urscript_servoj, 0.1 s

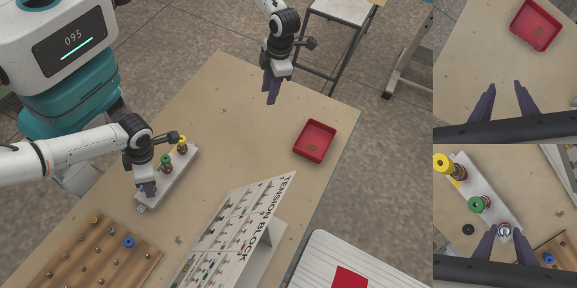R joints 105 25 -116 106 -81 68 27, 416 -91 53, 0 0 -100, 75 -66 0, 39. L joints 107 49 -111 79 103 -84 75, 534 338 130, 0 0 -100, 73 -68 0, 44. Torso joints 378. Base. Camera 801 -361 915, -30 48 -83, 82 58 3
servoj([1.8348, 0.4422, -2.0226, 1.8512, -1.4185, 1.1883, 0.4796]) # right
rq_move(176) # right
servoj([1.8742, 0.8483, -1.9404, 1.3861, 1.7917, -1.4738, 1.3152]) # left
rq_move(168) # left
set_torso([0.378])
set_base([0.000, 0.000, 0.0000])

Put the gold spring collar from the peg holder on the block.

servoj([1.8373, 0.4431, -2.0206, 1.8519, -1.4158, 1.1910, 0.4788]) # right
rq_move(164) # right
set_base([0.000, 0.000, 0.0001])
